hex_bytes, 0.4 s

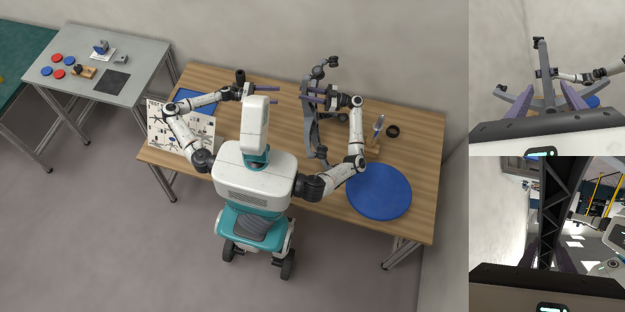R 197 1379 1121, -97 -16 18, -18 0 -98, 40. L 77 1409 1139, 98 -10 -17, -17 0 -99, 70. Base. Camera 1806, -8 87 50, 100 9 0

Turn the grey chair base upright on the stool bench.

7948007758027A7803C4868580BB1D7E98667FA735800800800
